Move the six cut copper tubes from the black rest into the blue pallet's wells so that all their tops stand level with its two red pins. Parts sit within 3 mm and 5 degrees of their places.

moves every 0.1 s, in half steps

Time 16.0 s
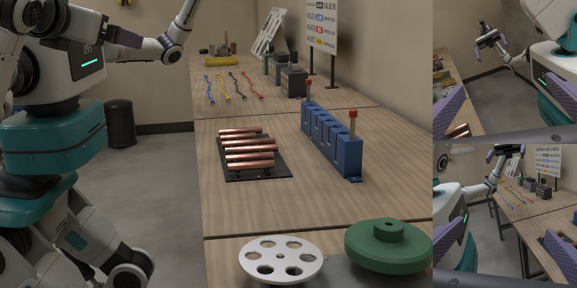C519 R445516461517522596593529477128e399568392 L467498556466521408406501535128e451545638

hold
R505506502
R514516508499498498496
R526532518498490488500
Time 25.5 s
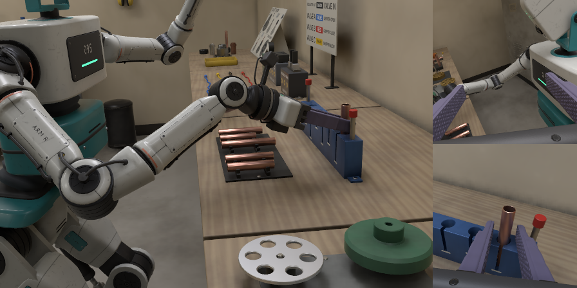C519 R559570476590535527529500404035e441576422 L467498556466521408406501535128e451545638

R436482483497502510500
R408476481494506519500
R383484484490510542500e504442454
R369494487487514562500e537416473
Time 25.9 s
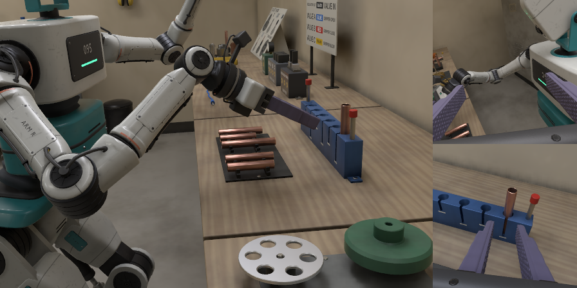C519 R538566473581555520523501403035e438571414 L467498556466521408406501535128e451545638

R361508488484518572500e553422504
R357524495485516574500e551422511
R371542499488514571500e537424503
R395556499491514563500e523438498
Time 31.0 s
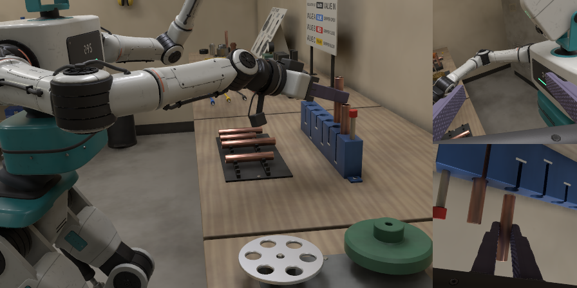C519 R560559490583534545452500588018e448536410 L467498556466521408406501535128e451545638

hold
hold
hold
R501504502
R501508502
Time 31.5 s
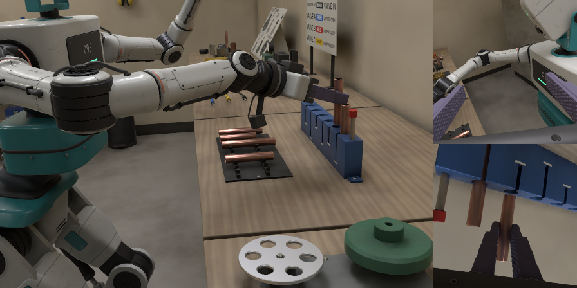C519 R560560490583534545452500588018e448537410 L467498556466521408406501535128e451545638

R500514500
R500518500
R500512500
hold
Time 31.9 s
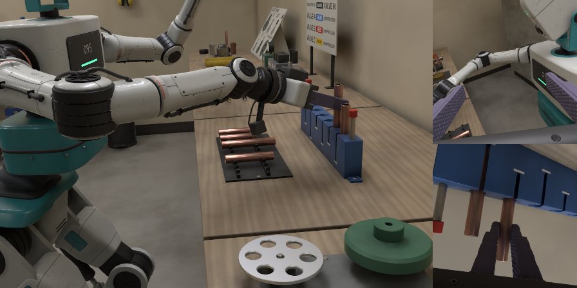C519 R560563490583534545452500588018e448539410 L467498556466521408406501535128e451545638

R500500500
hold
R500502500
R500514500
R500526500
R500530500
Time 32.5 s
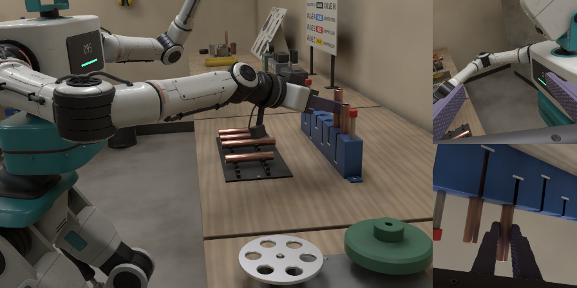C519 R560566490583534545452500588018e448541411 L467498556466521408406501535128e451545638

R500530500
R500520500
R500512500500500500517
hold
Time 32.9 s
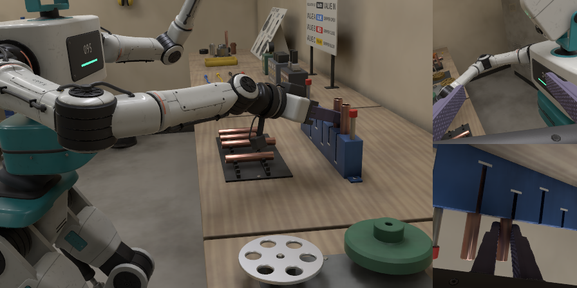C519 R560571490583534545452500588018e448544411 L467498556466521408406501535128e451545638

hold
hold
hold
hold
R487496494
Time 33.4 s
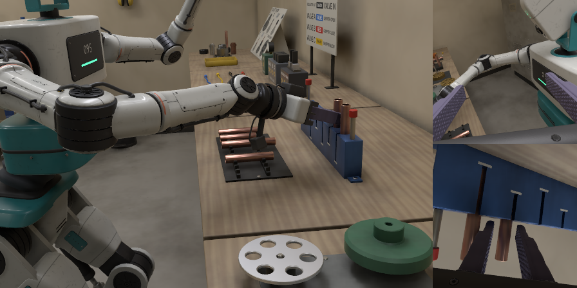C519 R560571490583534545452500588035e448544411 L467498556466521408406501535128e451545638

R470490488
R441482486499502503500
R415478495495504508500
R400482524489510523500
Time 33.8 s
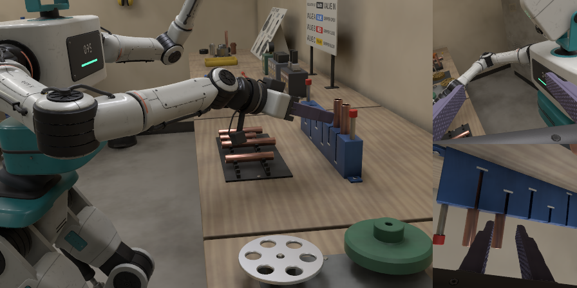C519 R551568488583536544453500588035e441543404 L467498556466521408406501535128e451545638

R396490554485518535500
R397498572483522540500
R400506582483522545500
R404510587483522547500e577436610
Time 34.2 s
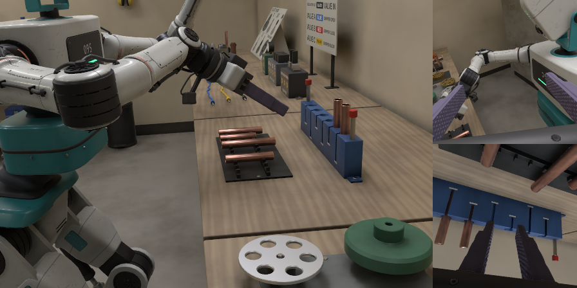C519 R526567502573563526467499595035e451534414 L467498556466521408406501535128e451545638

R406514592483522547500e572442625
R410522595486522548500
R415528598490522548500
R427540591492518541500
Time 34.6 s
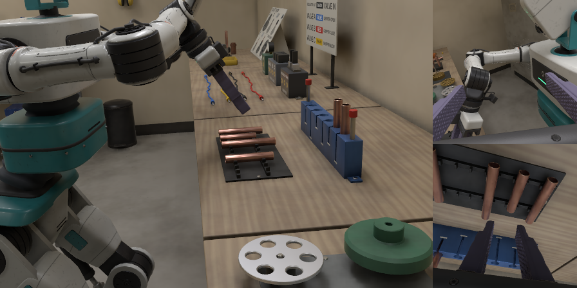C519 R507571522550586508484500599035e464525443 L467498556466521408406501535128e451545638

R445544580495514532500
R468542552499510520500
R493534526501504508500
R501520508
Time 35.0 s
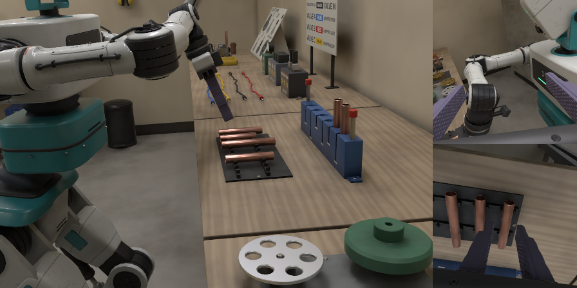C519 R500580534535594502492501600035e467527458 L467498556466521408406501535128e451545638

hold
hold
hold
R506510500
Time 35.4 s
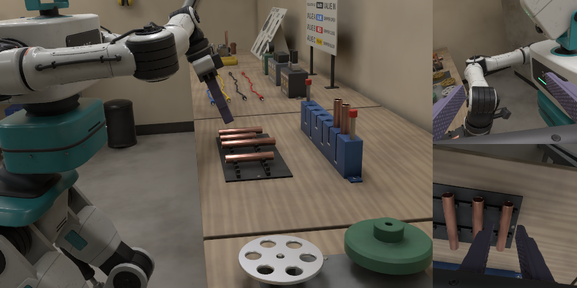C519 R499581534535594503492500600035e467527458 L467498556466521408406501535128e451545638

R511522500
R515538501
R518548502
R516538503
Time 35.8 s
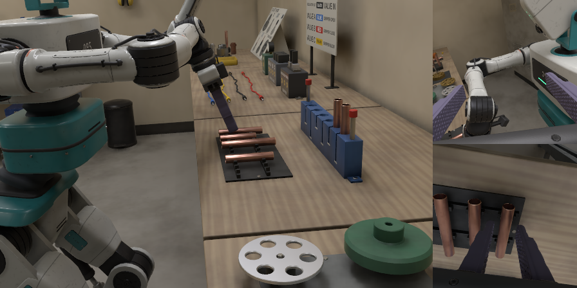C519 R503588534535594503492500600035e467531459 L467498556466521408406501535128e451545638

R509522501
hold
R500502500
hold
R500500500500500500465
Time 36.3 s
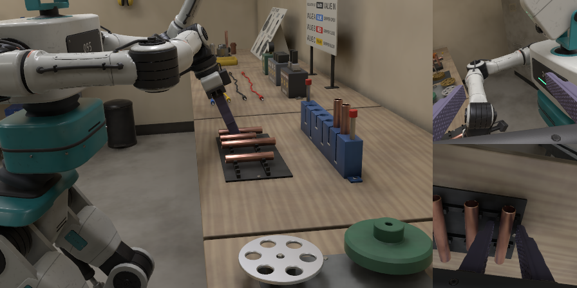C519 R504591535535593503492500600035e467532459 L467498556466521408406501535128e451545638

hold
hold
hold
hold
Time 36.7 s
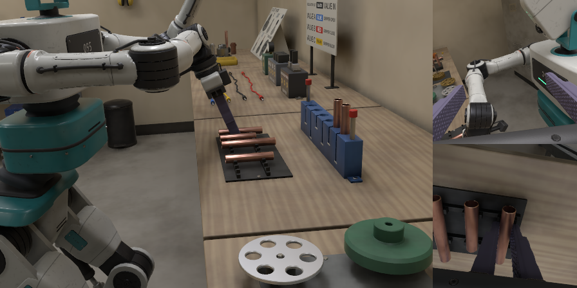C519 R504591535535594503492500600018e467532459 L467498556466521408406501535128e451545638

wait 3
R500492500
R502480499502502499500
R505456496507512495500
R511436489514528493500
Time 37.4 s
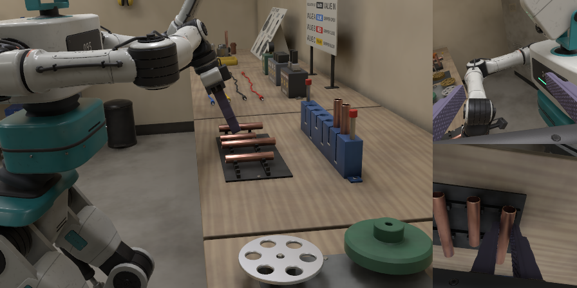C519 R504586534537593504495498600018e467530458 L467498556466521408406501535128e451545638

R522428479529554487500
R535430468546574481500
R545436460557582481500e493512441
R550442456564582483500e491528435
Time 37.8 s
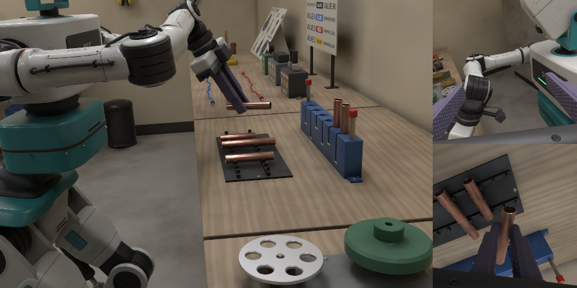C519 R510573529549587509534471589018e466529448 L467498556466521408406501535128e451545638

R555452454569578485500 Le502498499
R559456452574574487500
R562464454578568492500
R564464455581564495500
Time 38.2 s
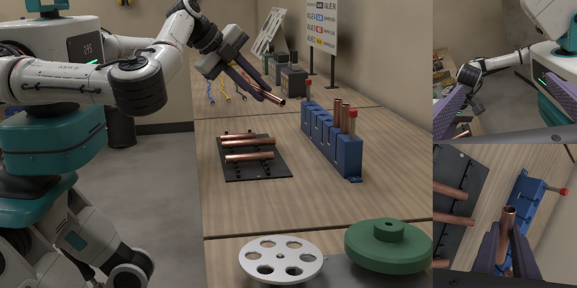C519 R524561518567572521568430522018e462538435 L467498556466521408406501535128e451545638

R564470455587560500500
R566472459591556503500
R568476460592550506500
R572478463593544508500
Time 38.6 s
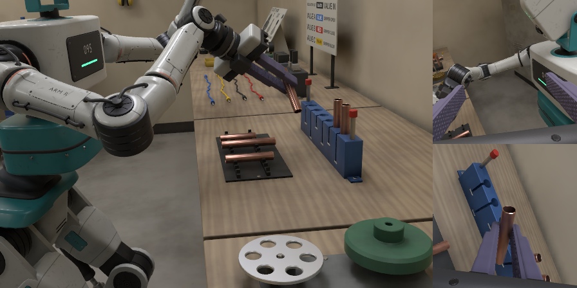C519 R538555509576555533564444447018e456553427 L467498556466521408406501535128e451545638

R577484467594540512500
R580490474591534515500
R573500484564522510500
R562510494533510503500
